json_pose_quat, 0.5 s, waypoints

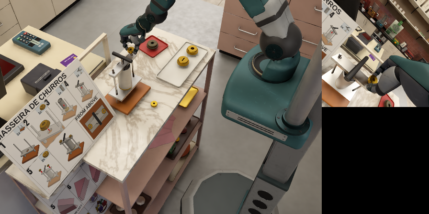R 591 8 229, 0 0 -100, 100 -2 0, 12, tips 16 28 124, 15 65 126, 7 45 63. Base. Camera -27 812 1135, 32 -53 -78, -86 -51 0
{"arm": {"position": [0.591, 0.008, 0.229], "rotation": [0.001, -0.713, -0.701, 0.000], "gripper": 0.012, "thumb": [0.016, 0.028, 0.124], "index": [0.015, 0.065, 0.126], "middle": [0.007, 0.045, 0.063]}, "base": [0.000, 0.000, 0.000]}

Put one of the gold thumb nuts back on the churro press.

{"arm": {"position": [0.591, 0.008, 0.224], "gripper": 0.000, "thumb": [0.016, 0.040, 0.121], "index": [0.017, 0.053, 0.122]}, "base": [0.000, 0.000, -0.001]}
